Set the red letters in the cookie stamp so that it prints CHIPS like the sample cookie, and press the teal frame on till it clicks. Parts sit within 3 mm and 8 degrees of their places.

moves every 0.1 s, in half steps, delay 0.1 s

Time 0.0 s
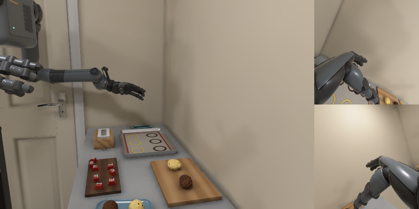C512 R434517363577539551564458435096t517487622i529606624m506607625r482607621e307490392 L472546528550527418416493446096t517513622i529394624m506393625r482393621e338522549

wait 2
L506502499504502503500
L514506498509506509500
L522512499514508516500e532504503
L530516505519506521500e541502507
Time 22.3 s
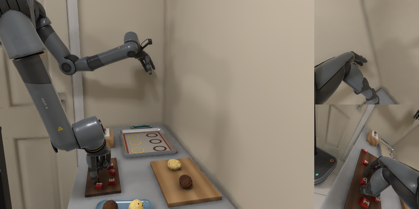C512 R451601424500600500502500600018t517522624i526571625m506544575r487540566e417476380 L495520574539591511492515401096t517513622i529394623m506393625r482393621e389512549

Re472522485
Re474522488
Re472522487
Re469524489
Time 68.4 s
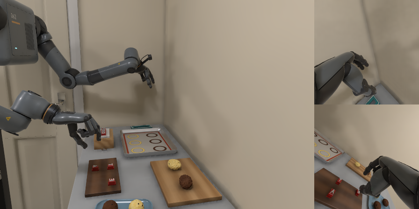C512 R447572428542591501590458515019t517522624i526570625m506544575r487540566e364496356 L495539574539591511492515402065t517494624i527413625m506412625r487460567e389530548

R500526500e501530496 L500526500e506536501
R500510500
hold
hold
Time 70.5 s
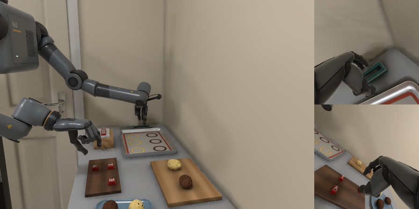C512 R447577428542591501590458515019t517522624i526570625m506544575r487540566e364502356 L482593570500600501528501404065t517494624i527413625m506412625r487460567e401531537

hold
hold
hold
L498506512
L495514521
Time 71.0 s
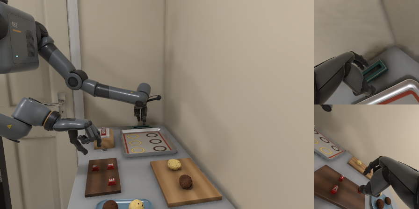C512 R447577428542591501590458515019t517522624i526570625m506544575r487540566e364502356 L482594570500600501528501404065t517494624i527413625m506412625r487460567e400531537

L494518523
L494518523
L496518524
L495518521
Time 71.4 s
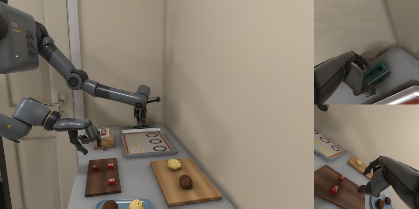C512 R447577428542591501590458515019t517522624i526570625m506544575r487540566e364502356 L481597574500600501528501404065t517494624i527413625m506412625r487460567e400531539

L498518514
L497522504
L500520500
L500516500
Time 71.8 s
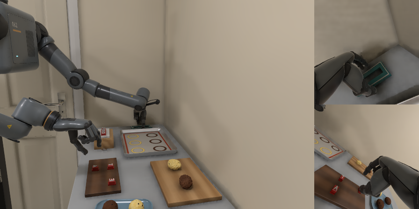C512 R447577428542591501590458515019t517522624i526570625m506544575r487540566e364502356 L480601578500600501528501404065t517494624i527413625m506412625r487460567e401530540

L500508500
hold
hold
Lt500495500i500505500m500505500
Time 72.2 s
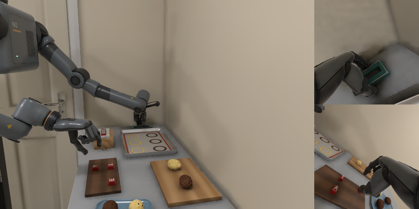C512 R447577428542591501590458515019t517522624i526570625m506544575r487540566e364502356 L480604578500600501528501404065t517494624i527413625m506412625r487460567e402529540

hold
Lt500495500m500505500
Lt500496500i500505500m500505500
Lt500496500i500505500m500505500
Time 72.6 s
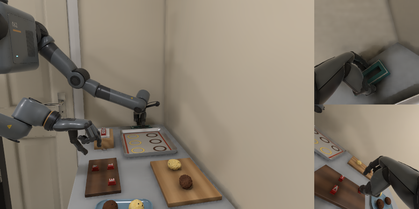C512 R447577428542591501590458515019t517522624i526570625m506544575r487540566e364502356 L480604578500600501528501404057t517490624i527417625m506416625r487460567e402529540

Lt500496500i500505500m500505500
Lt500498500i500501500m500501500
Lt500494500i500501500m500502500r500500498
Lt500493500i500502500r500500497
Lt500492499m500503499
L500500500i500504499r500500497
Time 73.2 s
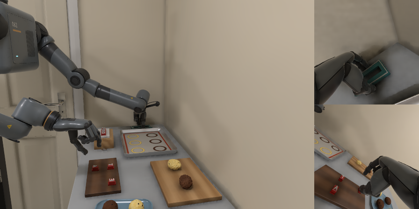C512 R447577428542591501590458515019t517522624i526570625m506544575r487540566e364502356 L480604578500600501528501404053t517489624i527420625m506420625r487460565e402529540

Lr500500497
L500488500r500500497
L498468498
L491448493496506499500i500503500r500500497
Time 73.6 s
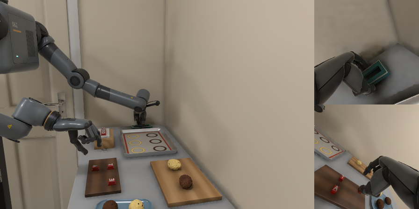C512 R447577428542591501590458515019t517522624i526570625m506544575r487540566e364502356 L480602578500600501528501404052t517489623i527420624m506420624r487460561e402530540

L480434487492516499500
L468430487486526498500
L457438487479534495500t501493500r500499499e420546518
L450452484473540494500e415538537
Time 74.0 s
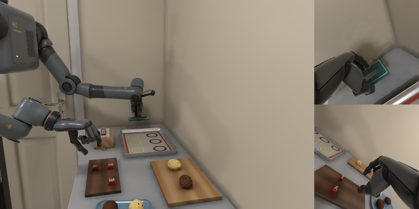C512 R447577428542591501590458515019t517522624i526570625m506544575r487540566e364502356 L475588574502600492514492401052t517488623i527420624m506420624r487460559e390538541

L448464484471540491500e413528549
L450470482470540487500e416520546
L451472476470542485500e419516528
L450472472474542484500
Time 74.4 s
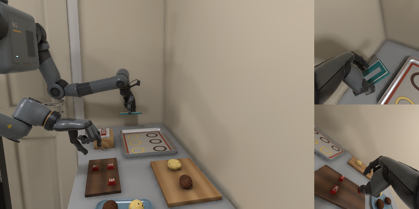C512 R447577428542591501590458515019t517522624i526570625m506544575r487540566e364502356 L464580569504595470482471406052t517488624i527420624m506419624r487459558e371545550

L451474466480544483500
L452476460487544480500
L451480454493546479500
L453482448499546480500
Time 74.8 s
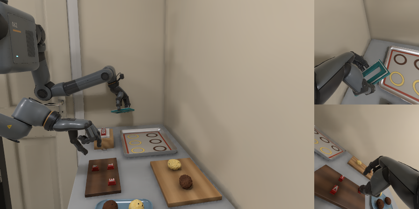C512 R447577428542591501590458515019t517522624i526570625m506544575r487540566e364502356 L453574561505590457448466422052t517488624i527420624m506420624r487459558e353547551

L456484445503546478500
L459488439509546481500
L466492436517542484500e442490495
L472496435525540486500
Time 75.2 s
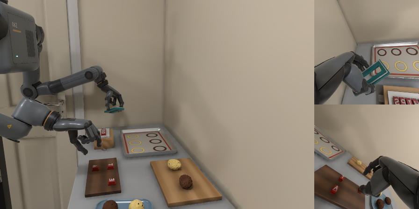C512 R446577428542591501590458515019t517522624i526570625m506544575r487540566e364502356 L443571548504592461420480444052t517488624i527420624m506420624r487459558e336546551

L478500432528540490500
L485504429531538493500
L492510424533536495500
L501520429533532499500
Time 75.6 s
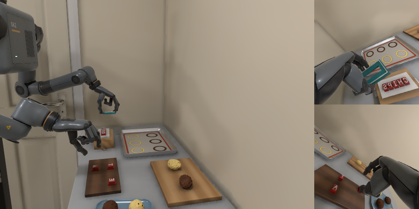C512 R446577427542591502590458515019t517522624i526570625m506544575r487540566e364502356 L439571532503598482405497468052t517488624i527420624m506420624r487459558e328544552

L517534432526518502500
L521542441518506503500
L512538459
L502530476
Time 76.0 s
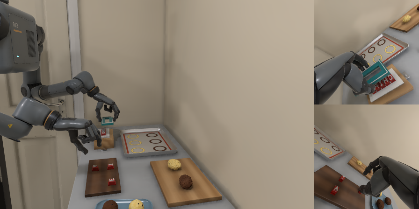C512 R447577429542591501590459515019t517522624i526570625m506544575r487540566e364502356 L441579519500600500402500479052t517488624i527420624m506420624r487459558e336546549

L496518487
L496510497
L499508504
hold
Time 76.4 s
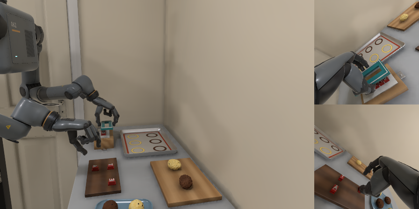C512 R446577428542591502590458515019t517522624i526570625m506544575r487540566e364502356 L441582516500600500402500479052t517488624i527420624m506420624r487459558e336546548

hold
hold
hold
hold
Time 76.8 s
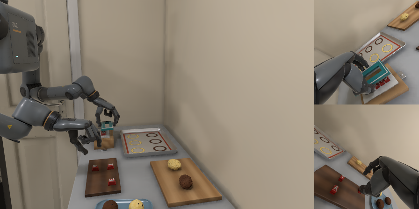C512 R447577428542591501590458515019t517522624i526570625m506544575r487540566e364502356 L441583516500600500402500479052t517488624i527420624m506420624r487459558e335546548

hold
hold
hold
hold
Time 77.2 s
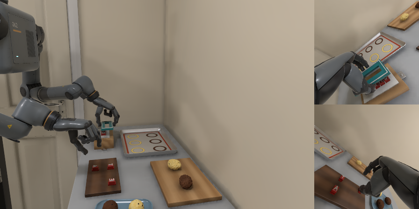C512 R447577428542591501590458515019t517522624i526570625m506544575r487540566e364502356 L441583516500600500402500479052t517488624i527420624m506420624r487459558e335546548

hold
hold
hold
hold
